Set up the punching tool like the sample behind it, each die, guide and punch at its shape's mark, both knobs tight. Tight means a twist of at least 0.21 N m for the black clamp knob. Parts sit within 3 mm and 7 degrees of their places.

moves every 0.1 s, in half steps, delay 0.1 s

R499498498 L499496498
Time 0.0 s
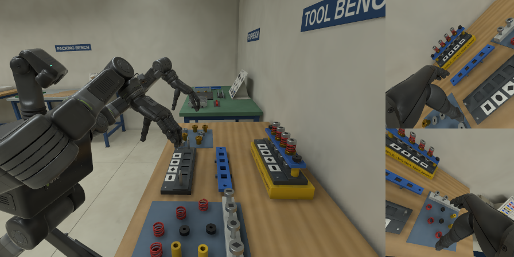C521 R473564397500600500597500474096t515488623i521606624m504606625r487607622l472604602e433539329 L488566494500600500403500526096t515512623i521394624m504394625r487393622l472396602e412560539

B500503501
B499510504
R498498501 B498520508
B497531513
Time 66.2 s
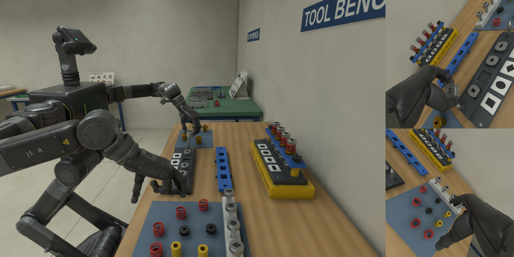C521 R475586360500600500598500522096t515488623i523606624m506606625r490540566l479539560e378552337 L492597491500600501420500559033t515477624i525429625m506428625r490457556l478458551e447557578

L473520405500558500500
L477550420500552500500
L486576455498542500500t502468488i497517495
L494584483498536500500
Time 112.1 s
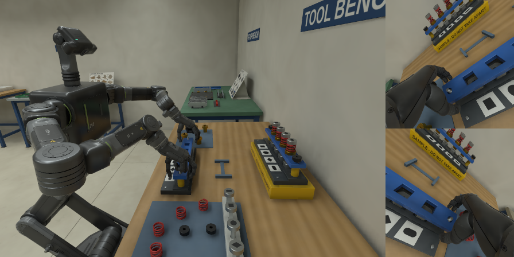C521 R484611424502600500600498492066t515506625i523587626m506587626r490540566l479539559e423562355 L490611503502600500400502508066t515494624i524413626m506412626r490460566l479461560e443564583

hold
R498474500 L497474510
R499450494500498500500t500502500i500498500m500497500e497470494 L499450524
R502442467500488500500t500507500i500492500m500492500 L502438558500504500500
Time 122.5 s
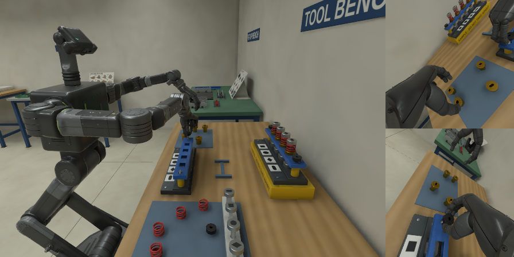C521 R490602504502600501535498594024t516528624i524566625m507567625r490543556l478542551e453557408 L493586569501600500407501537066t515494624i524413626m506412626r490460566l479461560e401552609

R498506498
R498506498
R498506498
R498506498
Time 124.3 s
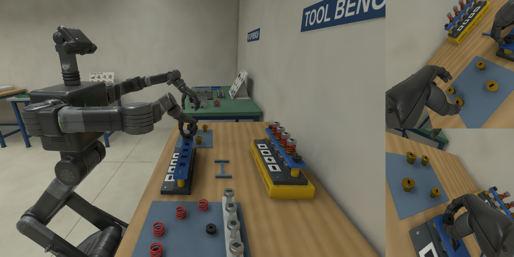C521 R489605504502600500592498539023t515528624i525565625m507567625r490543556l478542551e454552417 L493586569501600500407501537066t515494624i524413626m506412626r490460566l479461560e401552609

R498500498498578500500
R497500496500566498500
R497500496500550498500
R497500496500530500500
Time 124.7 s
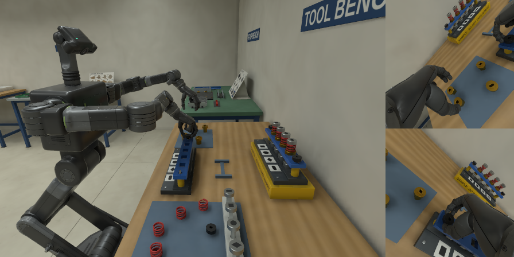C521 R489605505502600499600498491023t516528624i525565625m507567625r490543556l478542551e453555429 L493586569501600499407501537066t515494624i524413626m506412626r490460566l479461560e401551609

hold
hold
hold
Rt501509498i499496499m499496499
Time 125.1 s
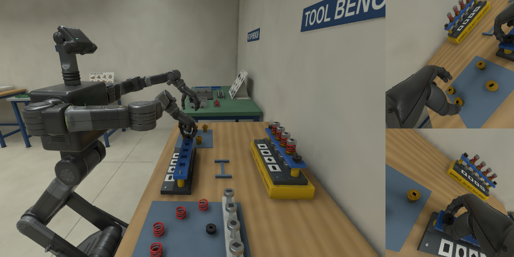C521 R489605505502600499598498482023t516528624i525565625m507567625r490543556l478542551e453555430 L493586569501600500407501537066t515494624i524413626m506412626r490460566l479461560e401551609

Rt499500500i500499500m500499500
Rt500499500i500501500m500501500
Rt500499500i500502500m500502500
Rt500498500i500502500m500502500
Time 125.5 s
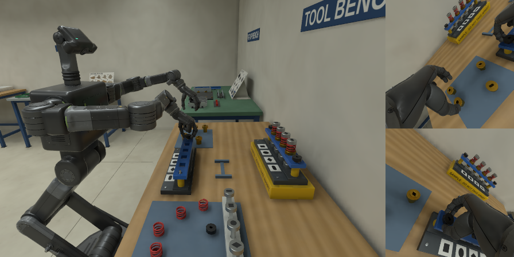C521 R489605505501600499598498482027t516526624i525568625m507569625r490543556l478542551e453555430 L493586569501600500407501537066t515494624i524413626m506412626r490460566l479461560e401551609

Rt500498500i500502500m500503500
Rt499492500i500507500m500506500r500498503l501498502
Rt499494500i499506500r500497504l500499503
Rr500498506l501498505
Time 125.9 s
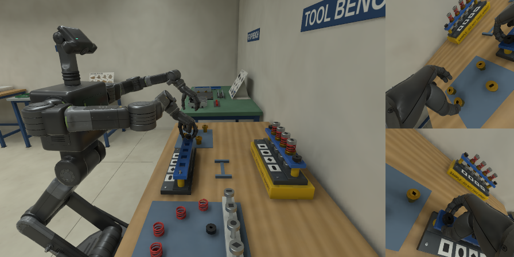C521 R489605504501600499598499482040t515519624i525574625m507574625r490541559l478541553e453555430 L493586569501600500407501537066t515494624i524413626m506412626r490460566l479461560e401551609

Rl500499504
R497482496i500501500
R499458492500502500500r500500502l500500502
R504446469500506500500t500499500i500501500m500501500r500500502
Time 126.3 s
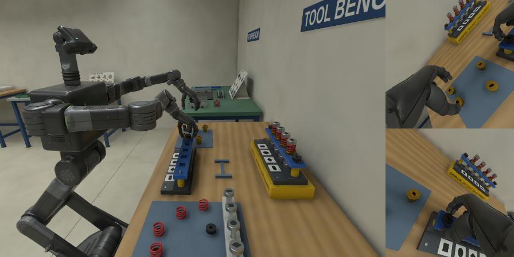C521 R489602504501600499598499482042t515518624i524575625m507575625r490540563l478540557e453554430 L493586569501600500407501537066t515494624i524413626m506412626r490460566l479461560e401551609

R509452430500514500500r500500502l500500502e506472451
R512470397500520500500r500500502e506482425
R516488381500524500500l501500501e503492415
R516500381500526500500l501499501e497504418
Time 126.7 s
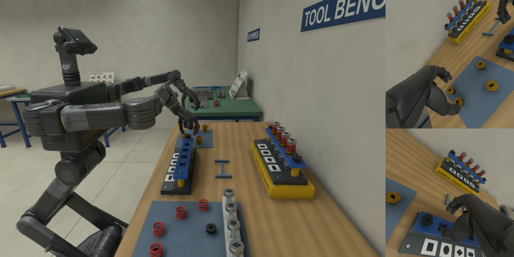C521 R492596487501600499595498470043t515518624i524576625m507576625r490540566l478540559e454550416 L493586569501600500407501537066t515494624i524413626m506412626r490460566l479461560e401552609

R516504381500530500500e493506420
R514506381500532500500e490506425
R514508379500534502500e486502425
R516504379500536502500e483484430
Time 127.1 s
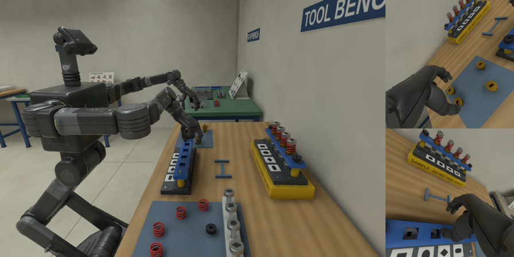C521 R496597464501600499587499450043t515518624i524576625m507576625r490540566l479539560e452551400 L493586569501600499407501537066t515494624i524413626m506412626r490460566l479461560e401552609

R514506381500536500500e479478432
R514506381500538500500
R515502383500538500500
R514504381500538500500
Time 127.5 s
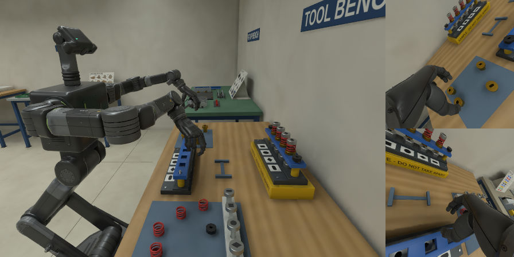C521 R499599441500600499571499430043t515518624i524576625m507576625r490540566l479539560e447549386 L493586569501600500407501537066t515494624i524413626m506412626r490460566l479461560e401552609

R514504381500538500500
R515506383500536500500e473502449
R514508381500536500500e474500453
R512506381500534500500e474500457
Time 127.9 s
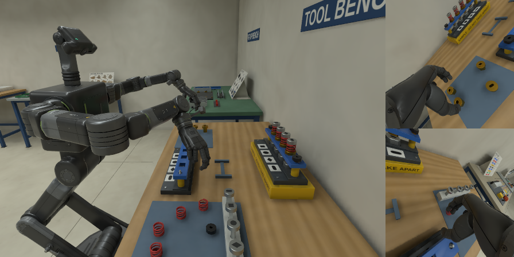C521 R502600417500600500551500414043t515518624i524576625m507576625r490540566l479539560e442550375 L493586569501600500407501537066t515494624i524413626m506412626r490460566l479461560e401552609

R512504381500534500500e472504459
R514504381500532498500e475502465
R517506383500528498500
R515508387500524500500
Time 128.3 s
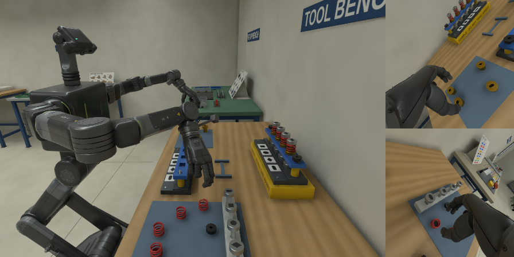C521 R506602394500600500531500405043t515518624i524576625m507576625r490540566l479539560e436551367 L493586569501600500407501537066t515494624i524413626m506412626r490460566l479461560e400552609

R513506389500522500500
R511508402500518498500
R506510427500512498500
R502508457
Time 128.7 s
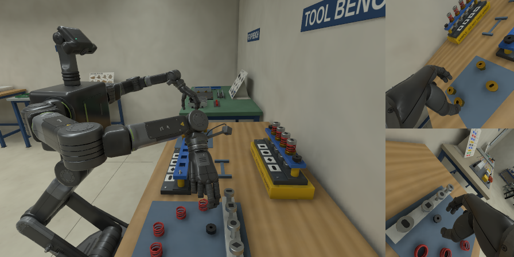C521 R508604375500600500519500402043t515518624i524576625m507576625r490540566l479539560e432553363 L493586569501600500407501537066t515494624i524413626m506412626r490460566l479461560e400552609

R501504480498502500500
hold
hold
hold
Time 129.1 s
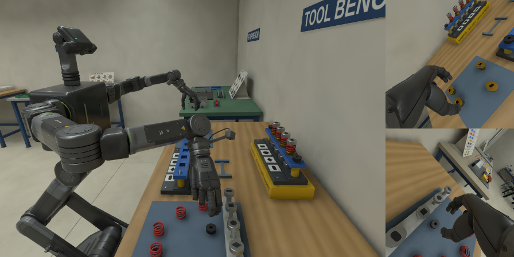C521 R509604373500600499518499402043t515518624i524576625m507576625r490540566l479539560e432553363 L493586569501600500407501537066t515494624i524413626m506412626r490460566l479461560e401552609

hold
hold
R498520500e500502500
R500544500e500512502
R500568498e505526505
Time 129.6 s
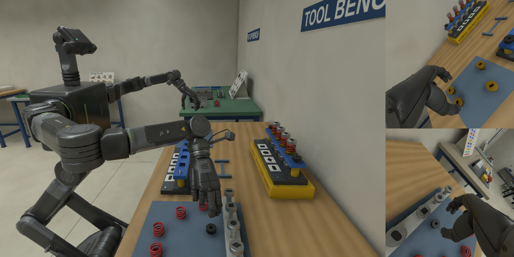C521 R509609373500600499519499402043t515518624i524576625m507576625r490540566l479539560e433554363 L493586569501600500407501537066t515494624i524413626m506412626r490460566l479461560e401552609

R500574498
R498574498
R498560498
R498540498
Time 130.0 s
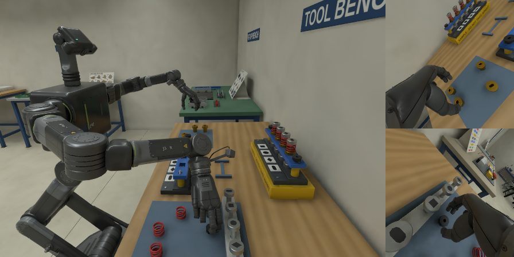C521 R509623373500600499519499402043t515518624i524576625m507576625r490540566l479539560e433560365 L493586569501600500407501537066t515494624i524413626m506412626r490460566l479461560e401552609

R498522498
R498508498
hold
hold
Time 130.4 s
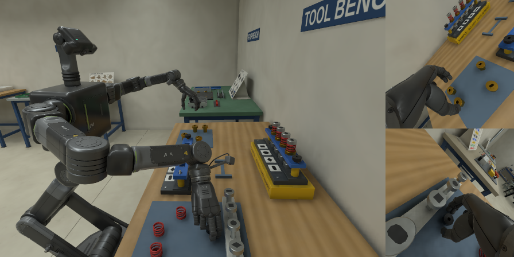C521 R509626373500600499518499402043t515518624i524576625m507576625r490540566l479539560e433562365 L493586569501600500407501537066t515494624i524413626m506412626r490460566l479461560e401552609

hold
Rt500506500i500494500m500495500
Rt500511500i500489500m500489500
Rt500512500i500488500m500488500
Rt500502500i499498500m500499500
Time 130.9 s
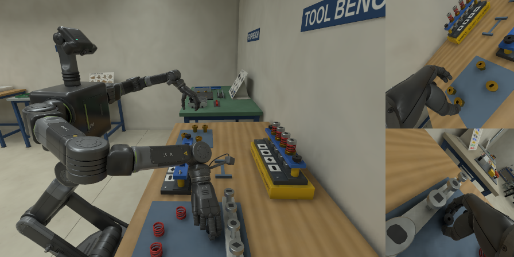C521 R509626373500600499518499402026t515526625i524567626m507567626r490540566l479539560e433562365 L493586569501600500407501537066t515494624i524413626m506412626r490460566l479461560e401552609

Rt501507498i499497499m499499499r500500498l500501498
Rt501514496i499494498m499496498r500500497l501500497
Rt501516495i499492497m500493497r500500497l501500497
Rt501516496i499490497m500492497r500500497l501500497
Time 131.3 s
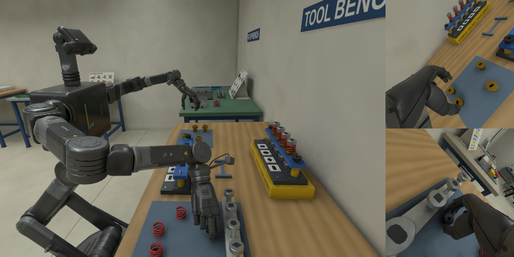C521 R509626373500600499519499402024t515528624i524567625m506567625r490540563l479539557e433562365 L493586569501600500407501537066t515494624i524413626m506412626r490460566l479461560e401552609

Rm500492497r500500497
Rr500500497l500500498
R498496498r500500497l500500498
R498494498
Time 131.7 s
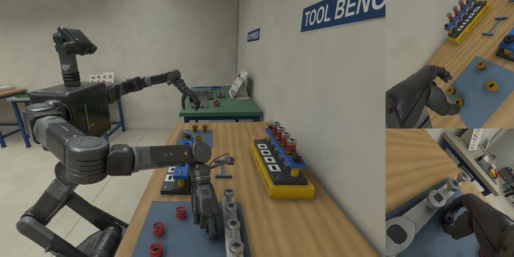C521 R509626372500600499518499402024t515528624i524566625m506567625r491540560l479539554e433562365 L493586569501600500407501537066t515494624i524413626m506412626r490460566l479461560e401552609

R498480500r500501498l500501498
R498460500
R498436500
R498414498r499501499l500501499e497458492
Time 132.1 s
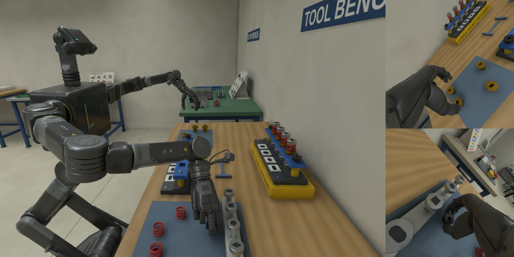C521 R509619373500600499518499402024t515528624i524566625m506567625r491541558l479540552e433559364 L493586569501600500407501537066t515494624i524413626m506412626r490460566l479461560e401552609

R498412498e495456493
R497424496e495462495
R498450498m500493498r500501499l500501499
hold
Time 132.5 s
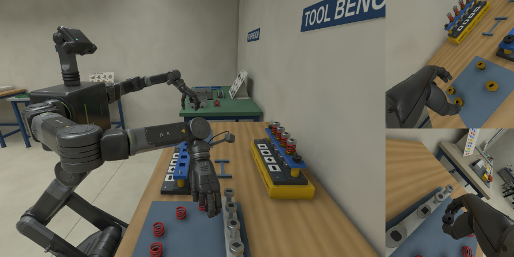C521 R509605372500600499519499402024t515528624i524566625m506567625r490541557l478541551e432552363 L493586569501600500407501537066t515494624i524413626m506412626r490460566l479461560e401552609

hold
hold
hold
R491496511500482500500 L496500472500484500500t500497500i500502500m500503500
R485494524500464500500 L495504446500468500500t500492500i500508500m500508500
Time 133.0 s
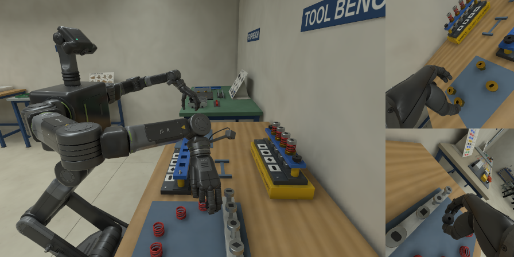C521 R509604373500600499519499402024t515528624i524566625m506567625r490542556l478542551e432552363 L493586569501600500407501536066t515494624i524413626m506412626r490460566l479461560e401552609

R480494533500444500500 L494508424502450500500t500489500i500511500m500512500
R478496533500434500500 L494508422502438500500t500496500i499501500m500502500
R480496533502426500500 L496506424500430500500t501487498i499505499m500506498r500500498l500499498e573498474
R482496533502426500500e450494460 L497506430500430500500t500498500i500504500m500503500r500501500l501500500
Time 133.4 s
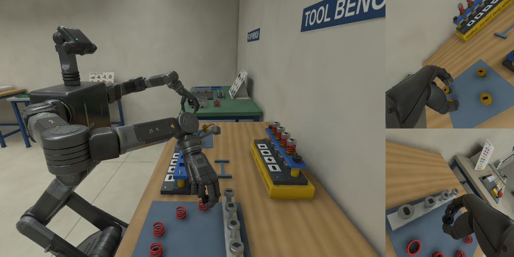C521 R505603379500600499555499416024t515528624i524566625m506567625r490542556l478542551e424552355 L492588555500600500400500502049t515485624i524420626m506421626r490460566l479461560e411553606

R484494530500424500500e453494464 L495504432500428500500t500496500i500505500m500505500r499500500
R484494530500424500500e451496466 L495506434500428500500t501487498i500509499m500509499r500499498l500500498
R484496528500424500500e451502468 L496508438500428500500t500501500i501500500m500499500r500500501l500500501
R485494526502426498500e456500474 L496506440500430500500i500497500m500497500r500500501l500500501
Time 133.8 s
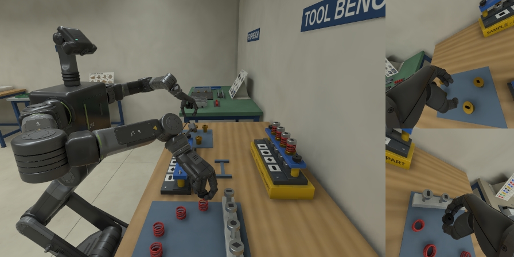C521 R502603386500600499590499456024t515528624i524566625m506567625r490542556l478542551e415551349 L492589541500600500411500454029t516473623i524429625m506430624r490459564l479461558e430552595

R483498524502428500500 L494510440500430502500e590488421
R485496524502426500500 L496508440500430502500i500499500e583466414
R485494526500426500500 L498506440500430500500e573442410
R485494524500426498500 L496508438500430500500e562430405
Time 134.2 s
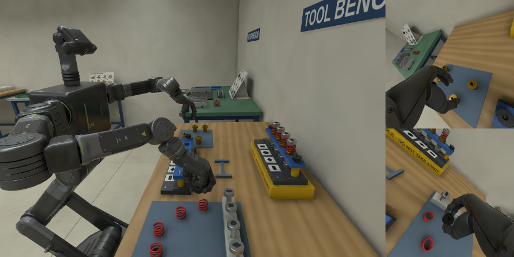C521 R499603390501600499600499505024t515528624i524566625m506567625r490542556l478542551e409551345 L492592530500600500442500418041t515481624i524425625m506425625r490460566l479461560e447546579

R485494524500426500500 L495508436500430500500e553430400
R487496522502426500500 L495508434500430500500e546444395
R487496526502426500500e504500503 L496508426500432500500e540460392
R487496526500426498500e519512510 L496510424500436500500e534468395
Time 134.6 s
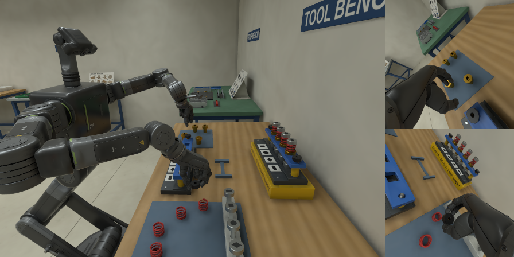C521 R497602395501600500585499553024t515528624i524566625m506567625r490542556l478542551e409551345 L491593516500600501487501401041t515481624i524425625m506425625r490460566l479461560e456535558

R485498526500424500500e528520514 L495516436498454500500e523480414
R485494526500422500500 L496512454498470500500e512484438
R485492526500424498500 L497508478498486500500e504490469
R486496528500424498500
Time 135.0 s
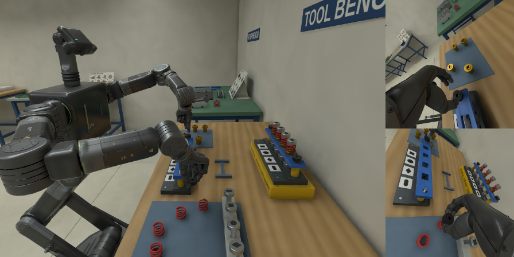C521 R495602399501600501547498588024t515528624i524566625m506567625r490542556l478542551e415554349 L491596504500600501516501401041t515481624i524425625m506425625r490460566l479461560e459531545

R486496528500424500500
R488494528500424500500
R486496528500426500500
R486496528500426500500e553496547
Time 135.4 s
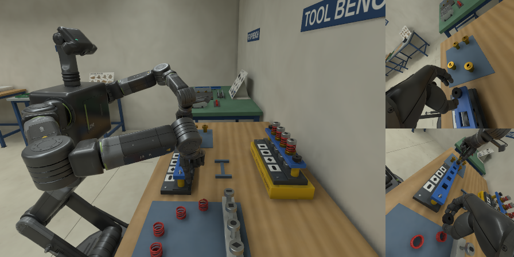C521 R493601404501600502497498600024t515528624i524566625m506567625r490542556l478542551e425557356 L491597504500600500517500401041t515481624i524425625m506425625r490460566l479461560e459531545

R486494528500426500500
R486494530500424500500
R484496530498426500500
R482496533498426500500
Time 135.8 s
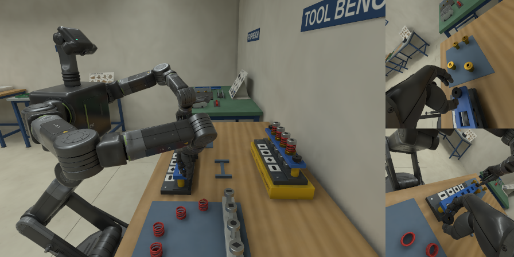C521 R490601409500600503448497586024t515528624i524566625m506567625r490542556l478542551e435556366 L491597504500600500517500401041t515481624i524425625m506425625r490460566l479461560e459531545

R482494535500426500500e542490557
R483494537500426500500e538478555
R481494539500428498500e533464552
R479498539500434500500e526458547
